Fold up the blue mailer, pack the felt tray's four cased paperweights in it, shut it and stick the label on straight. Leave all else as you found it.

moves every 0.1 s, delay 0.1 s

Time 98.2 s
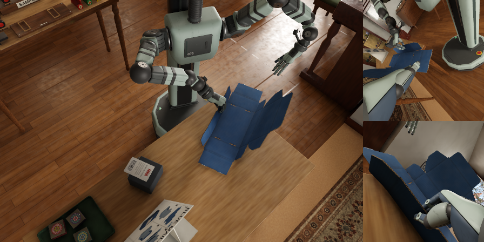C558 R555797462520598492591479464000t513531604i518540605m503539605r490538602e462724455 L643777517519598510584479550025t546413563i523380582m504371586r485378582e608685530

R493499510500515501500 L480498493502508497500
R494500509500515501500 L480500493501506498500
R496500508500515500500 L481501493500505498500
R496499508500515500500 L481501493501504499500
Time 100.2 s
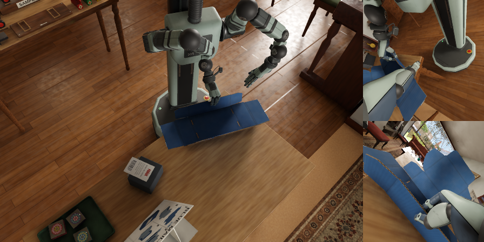C558 R549797470507598480534479408000t512531604i518540605m503540605r490539602e513703482 L610784500534594508591466521025t546413563i523380582m504371586r485378582e572687510

Rm502489494r501494497
hold
hold
R500501501 L496500501500499500500
R501502500501500500500 L492502501500498499500
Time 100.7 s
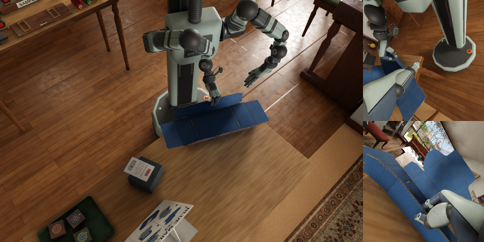C558 R549797470507598480534479408000t512531604i518540605m503540605r490539602e513703482 L610784500533594508591466522025t546413563i523380582m504371586r485378582e572687510

R501502499503500500500 L489504500500497499500e494498502
R500502499503500501500 L489504499500497499500
R500502498503500501500e494496498 L490504497500497498500e496497503
R500501498504500501500 L490505497501497498500
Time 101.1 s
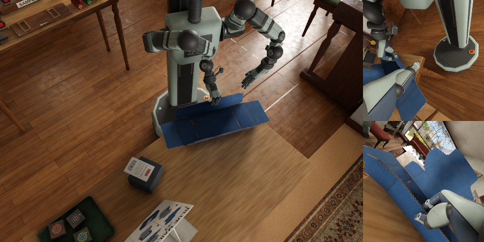C558 R550797469506598482534482408000t512531604i518540605m503540605r490539602e512703481 L606786500534593509590464525025t546413563i523380582m504371586r485378582e570686511

R500502497504500501500e493497497 L490505496500497499500e497499502
R501502496504500501500 L491506496e500499502
R501502497503500501500 L493506495e502499502
R501502497503500501500 L494506494500500500500
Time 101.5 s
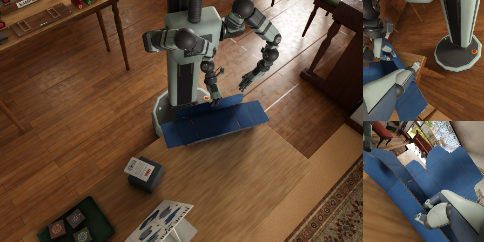C558 R550797468504599488534487407000t512531604i518540605m503540605r490539602e508701480 L602788498536593511588463528025t546413563i523380582m504371586r485378582e568685512

R500502497503500501500 L496504494e504499500
R500503497503501501500 L497503494e506498502
L498502496
hold
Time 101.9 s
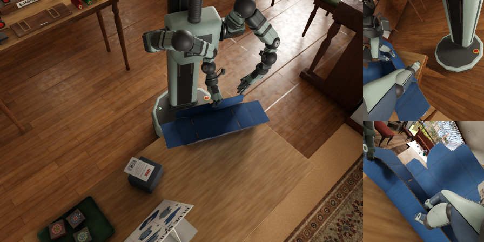C558 R551797467503600491534491406000t512531604i518540605m503540605r490539602e505701478 L601790495536593511588463528025t546413563i523380582m504371586r485378582e570685512

Rt505537477
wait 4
L500500500
hold
hold
L502499494500500499500e506498502
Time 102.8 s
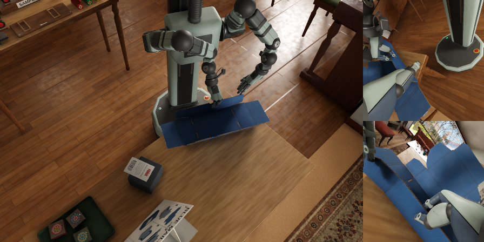C558 R550797467503600492534491406000t513531604i518540605m503540605r490539602e505701478 L601791495536593511588463528025t546413563i523380582m504371586r485378582e570685512

R499504500 L504499487501500498500e510497503
L504499484501501498500r500502502
L502499484500501498500
L501499484500501498500r499501501
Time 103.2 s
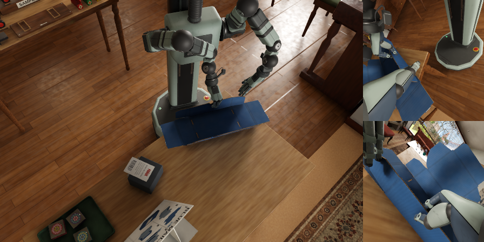C558 R551797467503600491534491406000t513531604i518540605m503540605r490539602e505701477 L602791490537592512588461527025t546413563i523380582m504371586r486378582e573685513

L500499485501500498500r498499499
L498499484501500497500e501502498
L496499483501500497500r497499498e503499501
L495498483500500497500r497498497
